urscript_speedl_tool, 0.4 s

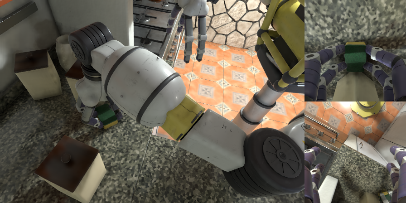R 174 469 747, 0 100 0, 27 0 -96, 202, tips 29 -117 235, 29 116 235, -29 116 235, -29 -116 235. L -148 609 419, -4 100 5, -84 -1 -54, 52, tips 29 39 235, 29 -39 235, -29 -38 235, -29 39 235. Camera 1538, 5 78 63, 100 -6 0

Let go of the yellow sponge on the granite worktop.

speedl(in_tool([0.000, 0.000, 0.000, 0.00, 0.00, 0.00]), a=5) # right
rq_move(0) # right
set_thumb([0.000, 0.000, 0.000]) # right
set_index([0.000, 0.000, 0.000]) # right
set_middle([0.000, 0.000, 0.000]) # right
set_ring([0.000, 0.000, 0.000]) # right
speedl(in_tool([-0.008, -0.028, -0.001, -0.03, 0.00, -0.49]), a=5) # left
rq_move(209) # left
set_thumb([0.000, 0.000, 0.000]) # left
set_index([0.000, 0.000, 0.000]) # left
set_middle([0.000, 0.000, 0.000]) # left
set_ring([0.000, 0.000, 0.000]) # left
